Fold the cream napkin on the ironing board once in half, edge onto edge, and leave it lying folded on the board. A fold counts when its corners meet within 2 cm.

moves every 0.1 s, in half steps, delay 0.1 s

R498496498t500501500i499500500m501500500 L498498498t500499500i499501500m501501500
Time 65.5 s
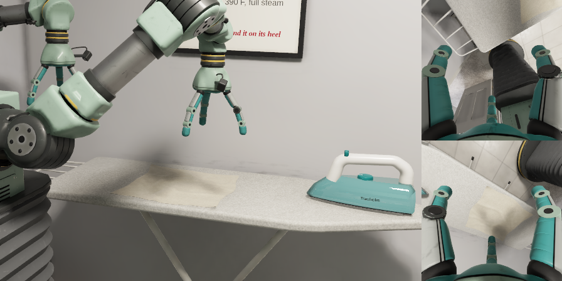C514 R503562540500600500404500526142t500418647i571541647m429541647e490493471 L399552575500600500596500474142t500582647i571459647m429459647e330507567

R498500500500502500500t500509500i492496500m508496500 L502502498500496500500t500491500i492505500m508505500
R496506501500506500500t500512500i490494500m510494500e509512509 L508508497500488500500t500488500i490506500m510506500
R497514504500512500500t500511500i491494500m509494500e514518512 L520518497500476500500t500489500i490505500m510505500
R495522507500516500500t500508499i491495499m509495499e518524516 L530528496498464500500t500492500i491505500m509505500
R497526510498520500500t500506500i491495500m509495500e517522520 L538536495498456500500t500494500i490505500m510505500
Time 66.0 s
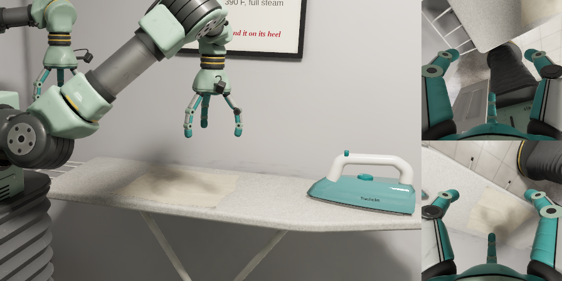C514 R503563540500600500405500530122t500431647i560534647m440534647e491494471 L402554575500600500598500482122t500569647i560465647m440465647e332508568

R495530511498522502500t500505500i491495500m509495500e513518523 L542540495498452500500t500495500i490506500m510506500
R495530511498522502500t500506500i490494500m510494500e509516523 L542540497498452498500t500495500i491506500m509506500
R495530511500522502500t500507500i490494500m510494500 L542540495498452498500t500493500i490506500m510506500
R495530511500522500500t500508500i490494500m510494500 L540540495500452498500t500492500i490506500m510506500
R495530511500522500500t500508500i490494500m510494500 L542540495500452500500t500492500i490506500m510506500
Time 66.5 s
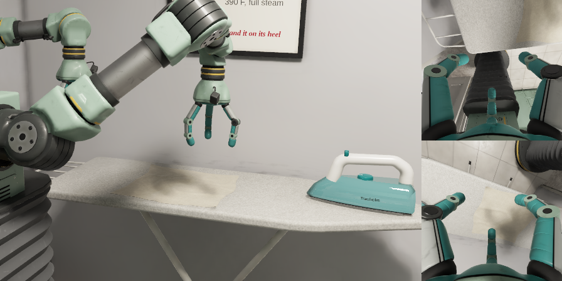C514 R503571543498600499411499545093t500441647i545526647m455526647e494497474 L411563574500600498599500517093t500559647i545474647m455474647e340515569

R495530511500522502500t500508500i490494500m510494500 L542540497500452500500t500492500i490506500m510506500
R495530511500522502500t500508500i490494500m510494500 L542540495498452498500t500492500i489506500m511506500
R495530511500522502500t500508500i495497500m505497500 L542540495498452498500t500492500i495503500m505502500
R495530511500522502500t500512500i495497500m505497500 L542538495498452498500t500489500i495503500m505502500
R495528511498522502500t500512500 L542540495500452498500t500488500
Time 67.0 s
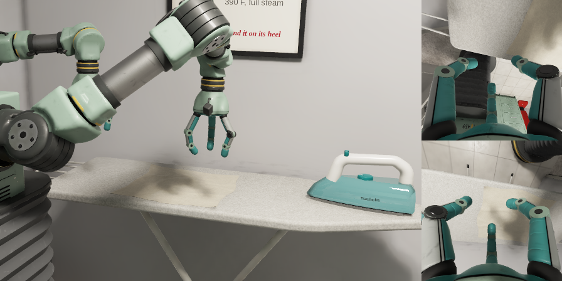C514 R503578546497600499420498559065t500454647i533519647m467519647e495500478 L421572574501600497586500551064t500546647i532482647m468481647e349522570

R495530511500522502500t500504499i494496498m506496498 L542540495500452498500t500496499i493504498m506504498
R495530511500524500500t500514496i480488492m520488492 L542540497500452498500t500486496i480511492m520512492
R495530511500522500500t500505499i494497498m506497498 L542540495498452498500t500496499i496502499m504503499
R497528510500522502500t500514497i488493496m512493496 L542538495500452498500t500487497i490506496m511506496
R497528510500522502500t500496502i511507504m489507504 L542540495500452498500t500503502i511494504m489494504
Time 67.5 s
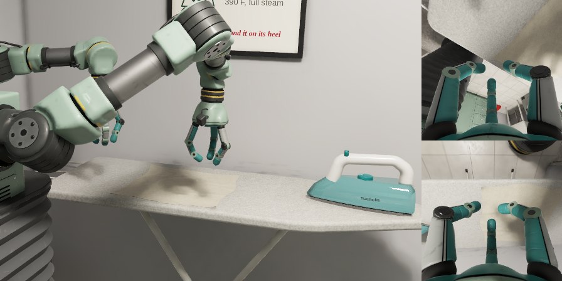C514 R502585549496600499431498572034t500469645i519511643m481511643e496503482 L430581573503600497562501578036t500532645i520489644m480488644e357529569

R495528511500524502500 L544536496500452498500i510494503
R496526513500522502500 L548536494500452498500
R496524515500522502500 L550532494500452498500
R496524515500522502500 L550534494500452498500
R495530511500522502500 L542540495500452498500
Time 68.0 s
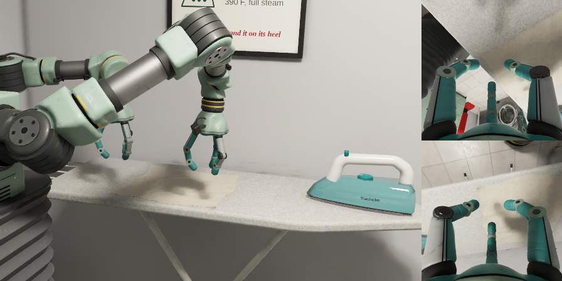C514 R502591552494600500444497583052t500466646i529517646m471517646e497506486 L441590572505600498531501595052t500534647i529483646m471483647e367537566

R495540507500522500500 L532552496500454498500e536554485
R497554504500516500500e513534523 L518564498502466498500e520560495
R496568501 L508574497502480498500
R498568498 L500570498
R498554498 L497554496
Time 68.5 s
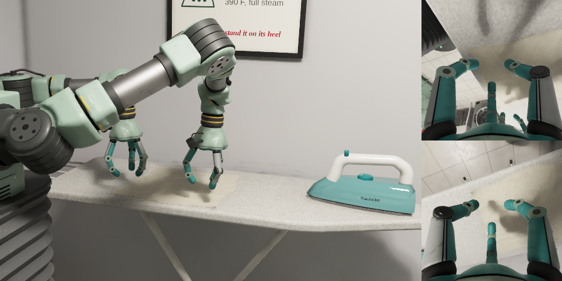C514 R502603553493600500454497589052t500466646i529517646m471517646e498511490 L447603572507600499505500600052t500534647i530483647m471483647e373547564

R498532498 L497532496
hold
L496502499
hold
hold
hold
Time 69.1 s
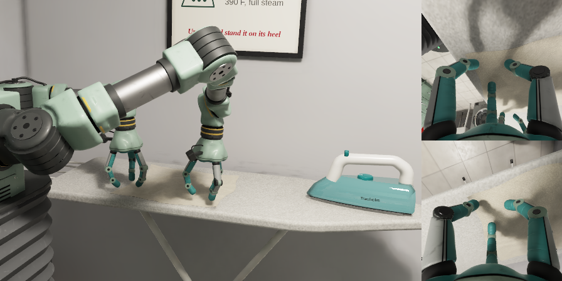C514 R502609553493600500454497589052t500466646i529517646m471517646e500514492 L447609572507600500505500600052t500534647i530483647m471483647e372552564

hold
hold
R496496497 L496496497
R496494497 L494494497
R496494497
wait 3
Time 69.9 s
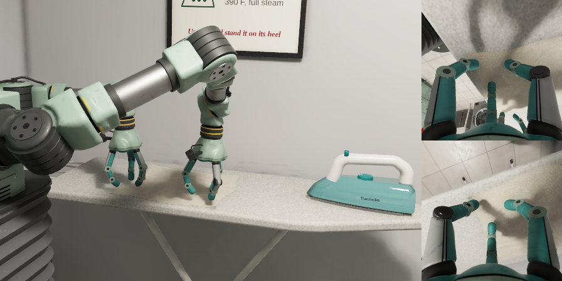C514 R501608553493600500454497589052t500466646i529517646m471517646e500514491 L447608572507600500505500600052t500534647i530483647m471483647e372552565

R498504498 L497506496
R500512498 L497514494500498500500
R500518498 L497520494
R500518498 L497518496
R498514498 L497514496
R498510498 L497512496
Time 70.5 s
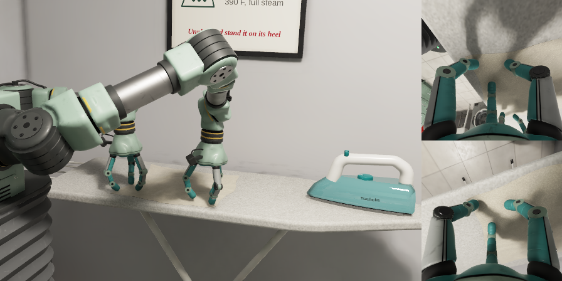C514 R502612553493600500454497589052t500466646i529517646m471517646e500516492 L447612571507600500504500600052t500534647i530483647m471483647e372554565

R496506499 L497508496
R496506499 L498508498
R496508499
R498506498 L498506498i501499501
hold
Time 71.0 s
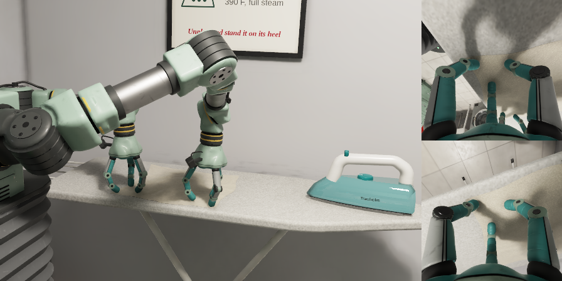C514 R502613553494600501454497589053t500465646i529517646m470517646e500516493 L447613571506600500504500600051t500534647i529484645m471483647e372555564

L500504500500500498500
Li502498502
Rm499501501
Li502498502
L498504498
Rt500501501
Li503498503
Li503497503
Rt500506500i496498500m504498500 L500504500t500495500i497501501m505503500
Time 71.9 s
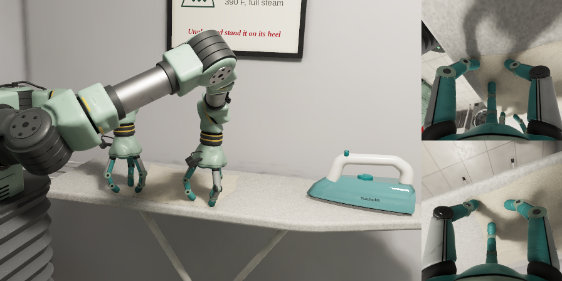C514 R502613553494600500454497589052t500466647i529517646m470517646e500516493 L447613571507600499504500600051t500534647i529484646m471483647e372555564

R496504501 L502504502i496502500
R496504503t500501499i496497500 L503504504t500495500i495502500
R495502507i496497500m504498500 L505502505t500495500i499500500m505503500
R497502506t500499500i496497500m504498500 L505502505t500495500m505503500
R495502505i496498500 L504502503t500495500m505503500
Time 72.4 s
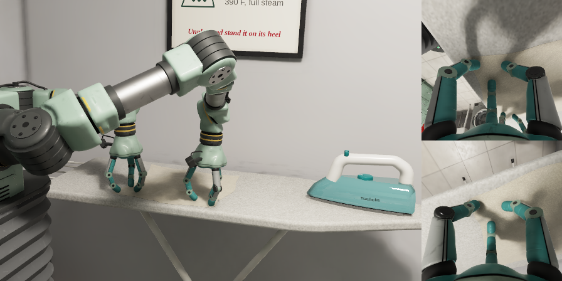C514 R501613554494600500454497589044t500467646i524514646m474513646e500516494 L447613572506600499504501600041t500527647i528483647m477487647e373554564

R497502504i496498500m504499500 L504502503t500495500i500501500m505503500
R497502506i496498500m504499500 L503502506t500495500i500501500m505503500
R497502506t500501500i496498500m504498500 L503502506t500495500m505503500
R495502507i496498500m504498500 L503502506t500495500i500501500m505503500
R495502507i496498500m504498500 L505502505t500495500i500501500m505503500
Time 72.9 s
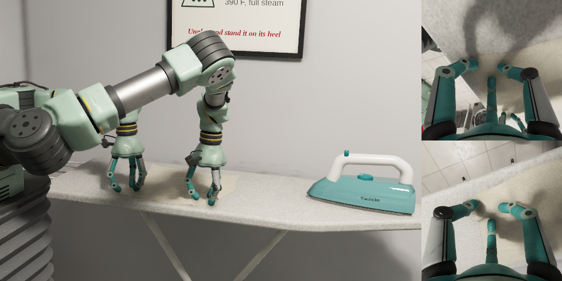C514 R501613555494600500454497589038t500465647i519511647m480512646e499517495 L448613572506600499504501600032t500519647i530482646m484491647e374554563

R495502507i496498500m504498500 L505502505t500495500i500501500m505503500
R497502506t500501499i496497500m504498500 L505502505t500495500i500501500m505503500
R497502506i496497500m504498500 L505502505t500495500i500501500m505503499
R497502506t500501500i496497500m504498500 L503502506t500495500i500501500m505503499
Rt500499500i495498500m504498500 L503502506t500495500i500500501m505503500
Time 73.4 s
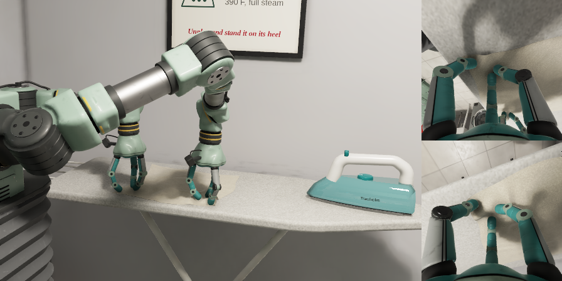C514 R501613557494600500454497589030t500464646i513507647m485509646e499517497 L449613573506600499504501600024t500511647i533480646m491495647e376554562

R495502505i495498500m504498500 L503502506t500495500i501500500m504502500
R495502507i495497500m504498500 L505502507t500495500m505502500
R497502506i495497500m504498500 Lt500494499m506503499
Rt500500501i495497500m504497500 Lt500493499i501501500m506504499
Ri495497499m504497500 Lt500495498i497504500m505505497
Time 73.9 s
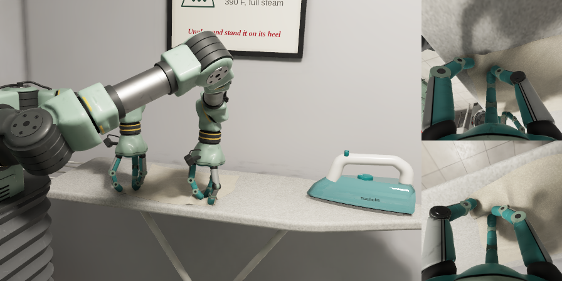C514 R501613558494600500454497589022t500461646i506504647m490506647e498517498 L450613574506600499504501600021t500507648i536477646m495495648e377554561

Ri495497499m504497500 Lt500490494i490508498m511509492
Ri495497499m505497499 L498502500t500486491i484511496m517512487
Rt500501499m506497499 Lt500485492i485510496m518513487
Rm507497499
Lt500486493
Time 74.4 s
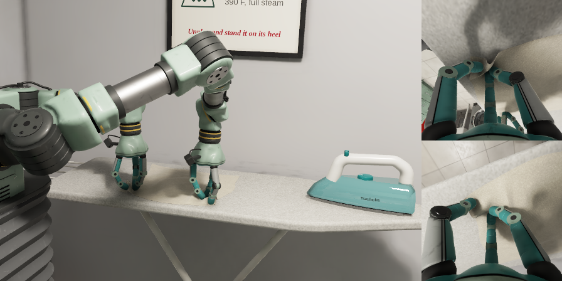C514 R501613559494600500454497589018t500460647i504500648m493503648e498517498 L451613575507600499504500600007t500503647i521488643m498493647e377554561

R497496496500500500500t500501500i495499498m504499498 L496498499t500497500i503498504m501507499
R497498496t500504500i491498496m507498496 Li503498504
L497498496i502499504m502507499
Ri490498495 Li498501501
Rt500502500m508497497 Li497502500
Rt500505499i488497493m512495494 Li496502500
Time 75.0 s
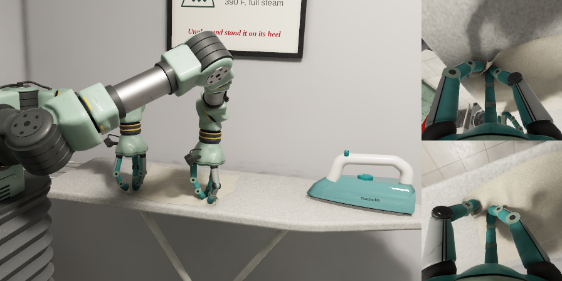C514 R501613559494600500454497589015t500465646i504499648m493502648e498517498 L451613575507600499504500600008t500505649i521488646m497493649e377554561

Rt500509497i482494489m518492489 Li496502500
Rt500511497i480493487m520491487 Li496502500
R498500498m520492488 Li496502500
Rm521493488 L498498498i496502500
R496500499t500502500 Li496502500
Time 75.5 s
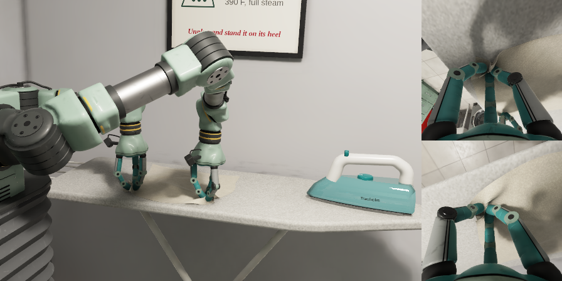C514 R501613559494600500454497589009t500476643i504493646m495497647e498517498 L451613575507600500504500600004t500505649i516491647m497493649e377554561

Rt500502500i480498489 Li496502500
L497500496i496502500
R497502496 Li495503500
Rt500502499 Li495503500
Li494503500
Lt500493497i495503498m506507496
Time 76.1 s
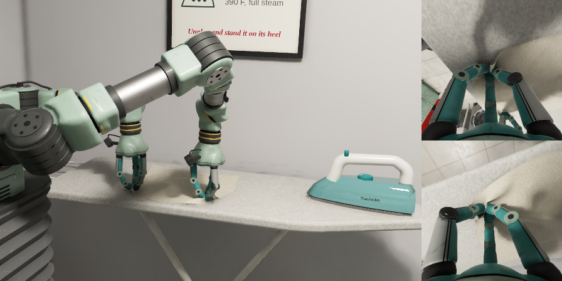C514 R501613559494600500454497589009t500478643i505493646m495496647e498517498 L451612575507600499504500600001t500505649i512493648m496494649e377554561

Lt500488494i490506494m512511492
Lt500484491i484509490m518514487
Lt500483490i482510489m520514485
L496498499
hold
hold
L498500498
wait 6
R497490496 L496488499
R497474496 L496474499
R497450496 L496450499502500498500
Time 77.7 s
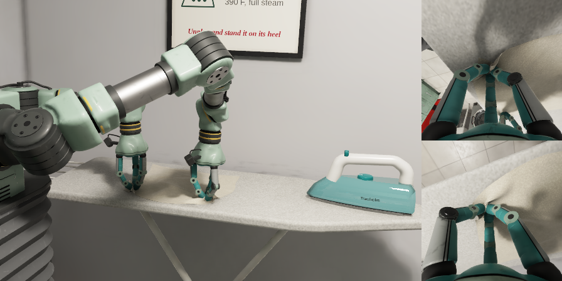C514 R501613558494600500454497589009t500478643i505493646m495496647e498517498 L451612575507600499504500600000t500504649i511494648m497495649e377554561

R497426496 L496430499
R495404495500498498500 L492408497501500496500
R493396495 L490400497501500496500
R494422497 L492424497
R496458497 L494458497
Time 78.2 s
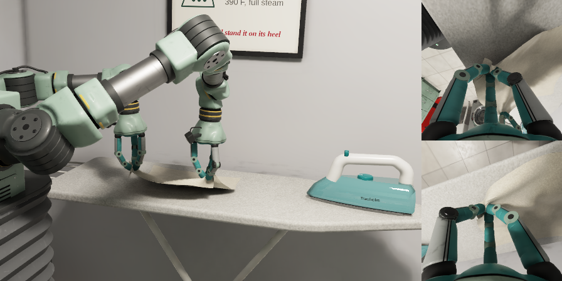C514 R500596558494600500453497588009t500478643i505493646m495496647e496509494 L450596575509600500504499600000t500504649i511494648m497495649e375544561

R498486498
hold
hold
hold
R490474497500500498500e504504497 L490476497502500498500
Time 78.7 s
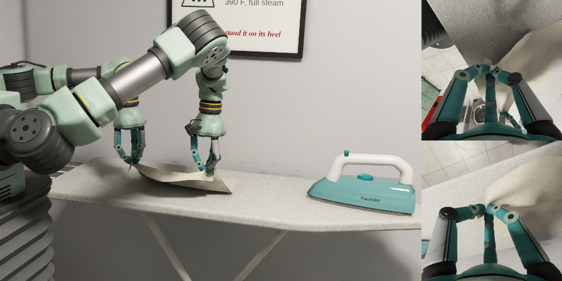C514 R500593558494600500453497588009t500478643i505493647m495496647e494506493 L450593575509600500504499600000t500504649i511494648m497495649e375541561

R486450498e503498490 L484450498
R477416497501500496500e492478483 L475416495501500496500
R469390494e487470479 L469392492501498494500
R463374493501500496500e483466480 L464376489503498494500
R460370489499502496500e482466482 L460372487503500494500
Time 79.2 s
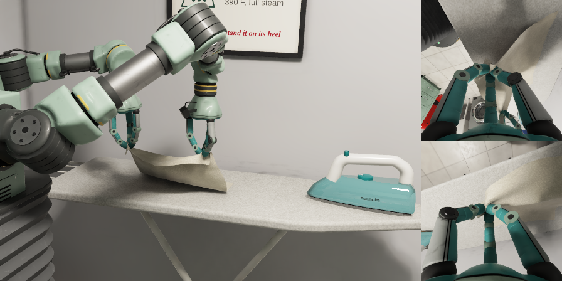C514 R497579558496600501453498588009t500478643i505493646m495496647e494503489 L446579574512599502503498600000t500504649i511494648m497495649e371534563

R460370487499502496500e478466487 L460370485503500494500
R459372483499500496500e474466489 L459374483503500494500
R459380481499500496500e477472491 L461380481503500494500
R463392481499500496500e477474495 L463392479
R470416484e484482500 L469416482501500496500
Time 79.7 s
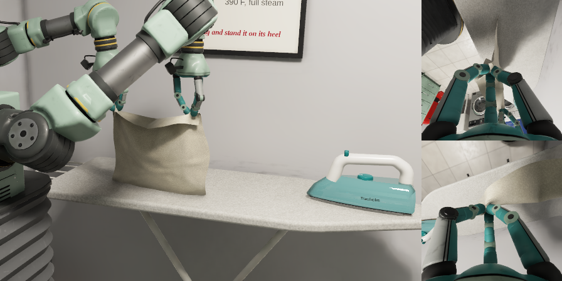C514 R489552555499600501454499589009t500478643i505493646m495496647e489495484 L439552572517598504503495600000t500504649i511494648m497495649e362517561

R478440489e492490503 L478442487
R487468492e497498508 L487468492
Re499502508
hold
hold
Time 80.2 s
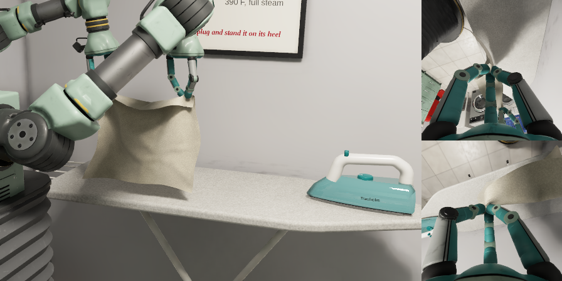C514 R486543553500600500454500589009t500478643i505493646m495496647e487493483 L436543570518598505503495600000t500504649i511494648m497495649e359510559

R496496499500500498500
hold
hold
R501508510502500498500 L500508512502500498500
R507520523506500497500 L505520526505500495500
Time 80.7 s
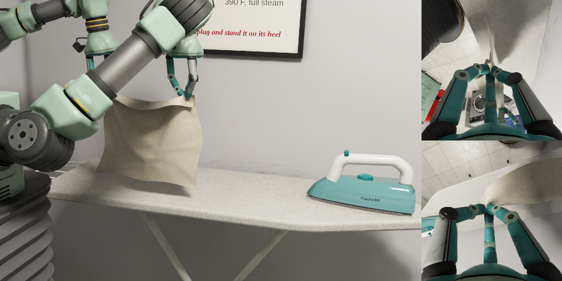C514 R486543553501600500454500589009t500478643i505493646m495496647e487493483 L435543570518598505503495600000t500504649i511494648m497495649e359510559

R514536545509500495500 L510538547511500491500
R518548558513498492500 L514550561515500488500
R519558566515498492500 L517560568514500486500
R517562568517500492500e518542544 L517564568515500488500
R517564566517500492500e518544544 L517566566515500488500
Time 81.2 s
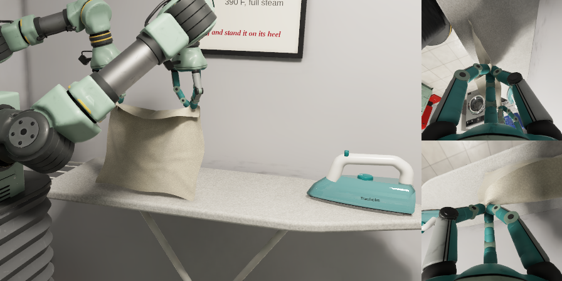C514 R490552564505600508453495588009t500478643i505493646m495496647e489497488 L439552581525596512502487599000t500504649i511494648m497495649e358517564

R519564566515500492500e516544544 L516566564515498488500
R518566564515500492500e512544547 L516566564515498488500
R518568564515500492500 L517568566515498488500
R516568564517500492500 L517570566515500488500
R516568564515500492500 L516568564515500488500
